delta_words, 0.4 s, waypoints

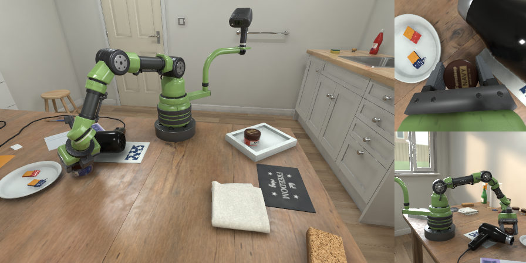R -376 388 504, -48 79 39, 63 0 77, 60. Camera 424, 0 48 88, 100 0 0

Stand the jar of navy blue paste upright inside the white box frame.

R up 37 close 10
